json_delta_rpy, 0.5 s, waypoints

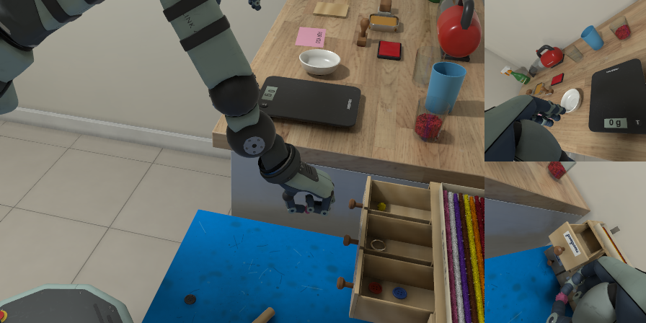R 494 -438 170, 2 -2 -100, 90 -44 3, 3, tips 15 27 90, 15 48 92, 6 37 59, -8 34 53. L 558 -69 384, 0 0 -100, -100 0 0, 81, tips 13 10 103, 18 -89 104, 3 -89 105, -11 -90 102. Camera 90 -908 746, 40 68 -61, 87 -50 1

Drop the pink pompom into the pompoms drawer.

{"right": {"position": {"x": 105.8, "y": -45.8, "z": 30.9}, "rotation": {"roll": -0.6, "pitch": -1.2, "yaw": 0.1}, "grip": 0.01, "thumb": {"thumb_x": 0.2, "thumb_y": 1.7, "thumb_z": -0.6}, "index": {"index_x": -0.1, "index_y": -1.6, "index_z": -0.7}, "middle": {"middle_x": 0.0, "middle_y": 0.0, "middle_z": -0.1}, "ring": {"ring_x": 0.0, "ring_y": 0.0, "ring_z": -0.1}}, "left": {"position": {"x": 0.1, "y": 0.2, "z": 0.0}, "rotation": {"roll": -0.1, "pitch": -0.1, "yaw": 0.0}}}
